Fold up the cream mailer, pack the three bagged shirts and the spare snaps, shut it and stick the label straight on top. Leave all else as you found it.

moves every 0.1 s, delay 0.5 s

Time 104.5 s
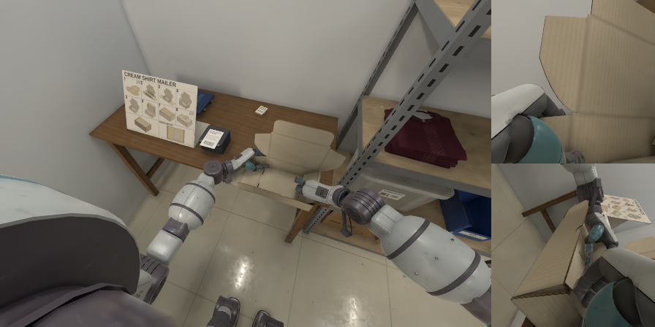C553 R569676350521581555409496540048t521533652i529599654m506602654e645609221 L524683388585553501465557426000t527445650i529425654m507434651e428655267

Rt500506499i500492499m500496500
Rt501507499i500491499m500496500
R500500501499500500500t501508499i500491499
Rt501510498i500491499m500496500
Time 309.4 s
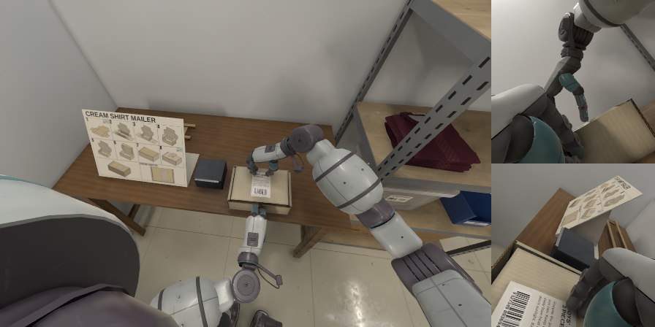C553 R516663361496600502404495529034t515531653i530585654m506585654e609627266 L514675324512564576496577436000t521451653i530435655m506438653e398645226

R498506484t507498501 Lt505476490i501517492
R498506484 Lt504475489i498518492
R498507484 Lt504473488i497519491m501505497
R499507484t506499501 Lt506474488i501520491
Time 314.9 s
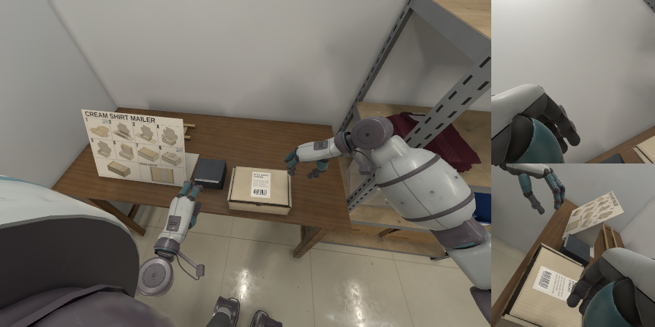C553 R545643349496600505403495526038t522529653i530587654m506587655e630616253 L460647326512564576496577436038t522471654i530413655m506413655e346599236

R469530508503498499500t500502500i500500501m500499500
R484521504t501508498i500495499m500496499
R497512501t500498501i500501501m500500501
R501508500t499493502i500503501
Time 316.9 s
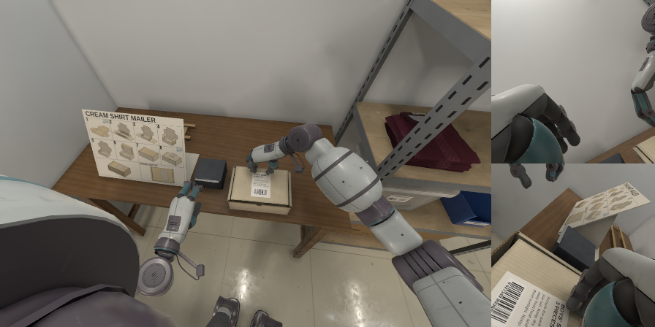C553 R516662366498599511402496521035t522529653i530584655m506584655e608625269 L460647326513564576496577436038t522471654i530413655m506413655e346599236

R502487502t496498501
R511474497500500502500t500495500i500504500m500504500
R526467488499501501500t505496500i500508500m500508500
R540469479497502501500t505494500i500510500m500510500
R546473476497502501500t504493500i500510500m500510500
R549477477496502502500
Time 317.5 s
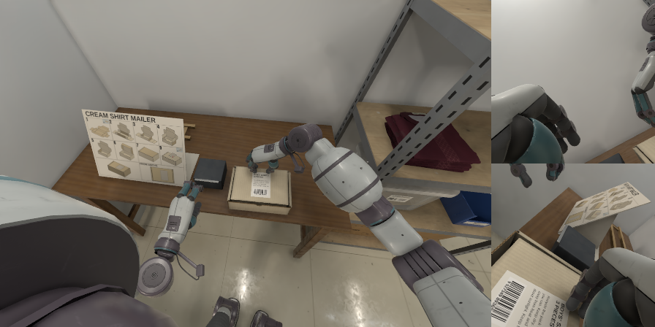C553 R517661366498599511402496521037t515527654i530584655m506584655e609625269 L460647326513564576496577436038t522471654i530413655m506413655e346599236

R551481477496502501500
R552482477496502501500
R551482477496502501500
R551483477496502501500
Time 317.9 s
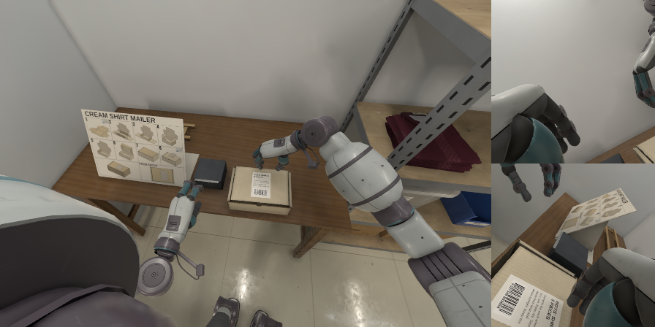C553 R528649361497600510403495523052t520522654i530594655m506594655e620620263 L460647326513564576496577436038t522471654i530413655m506413655e346599236

R552485479496502500500
R541489484497502500500
R521495492
hold
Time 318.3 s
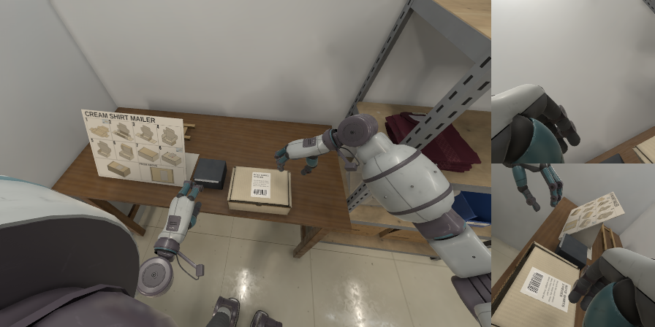C553 R549641351496600506404494526060t521518654i530598655m506598655e634613250 L460647326513564576496577436038t522471654i530413655m506413655e346599236

R500501501
hold
hold
hold
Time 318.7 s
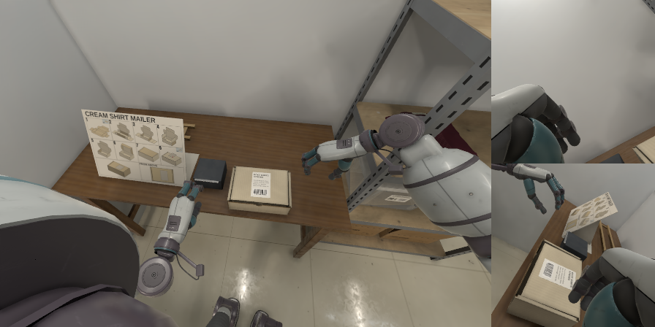C553 R567635344495600503404494529061t521518654i530598655m506598655e642607241 L460647326513564576496577436038t522471654i530413655m506413655e345599236

R501500499
R501500499
hold
hold
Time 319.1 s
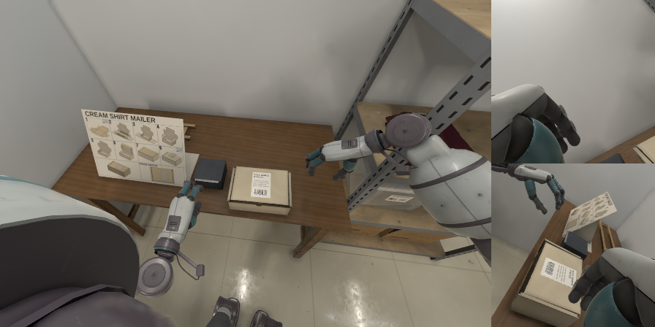C553 R567635344495600502404495529061t521518654i530598655m506598655e643607241 L460647326513564576496577436038t522471654i530413655m506413655e346599236

hold
hold
hold
hold
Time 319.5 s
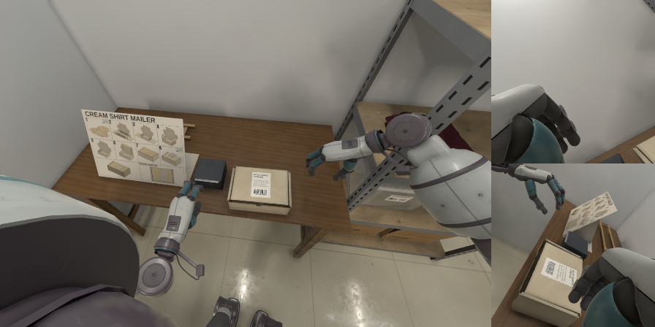C553 R568635343495600502404495529061t521518654i530598655m506598655e643607241 L460647326513564576496577436038t522471654i530413655m506413655e346599236

hold
hold
hold
hold
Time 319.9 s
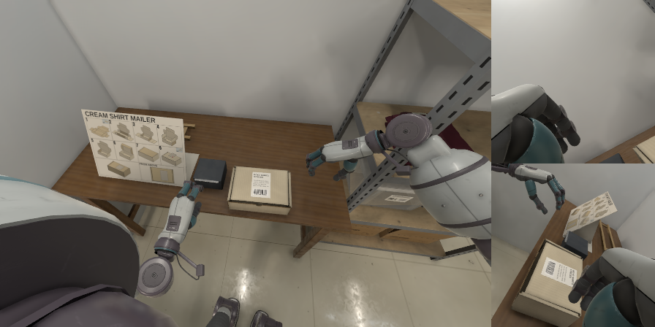C553 R567635343495600502404495529061t521518654i530598655m506598655e643607241 L460647326513564576496577436038t522471654i530413655m506413655e346599236

hold
hold
hold
hold
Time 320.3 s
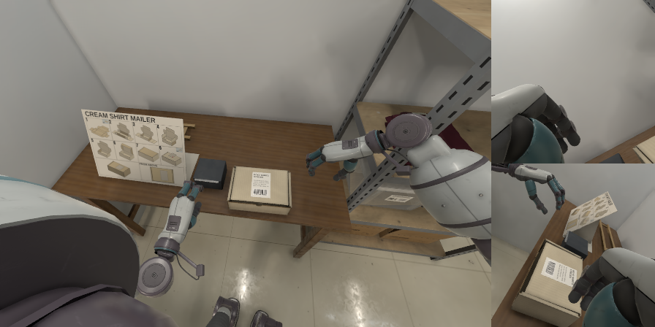C553 R567635343495600502404495529061t521518654i530598655m506598655e643607241 L460647326513564576496577436038t522471654i530413655m506413655e346599236

done
